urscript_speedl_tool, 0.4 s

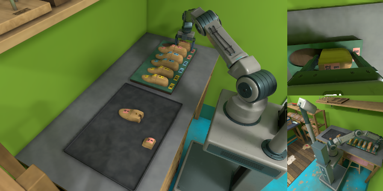R 290 763 1263, 0 100 0, 89 0 -45, 109. Base. Camera 802, 0 71 71, 100 0 0

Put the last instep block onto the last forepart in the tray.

speedl(in_tool([-0.007, -0.001, -0.039, 0.00, 0.00, 0.00]), a=5)
rq_move(1)
set_base([0.000, 0.000, 0.000])
